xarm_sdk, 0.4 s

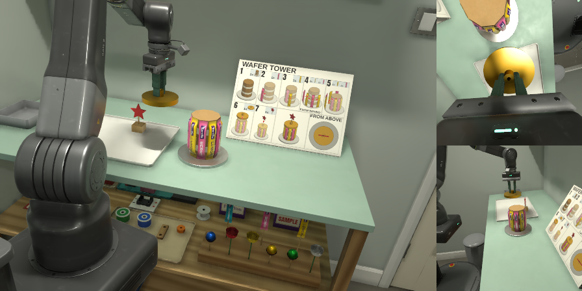R 567 135 204, 0 0 -100, -100 -1 0, 20. Base. Camera -304 -429 561, 82 33 -46, 41 -91 9
arm.set_servo_cartesian([566.7, 135.3, 204.1, 180.0, 0.1, -89.3])
arm.set_gripper_position(154)
base.move(0.0, 0.0, 0.0)

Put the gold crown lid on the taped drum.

arm.set_servo_cartesian([592.0, 39.5, 211.8, 180.0, -0.2, -89.4])
arm.set_gripper_position(117)
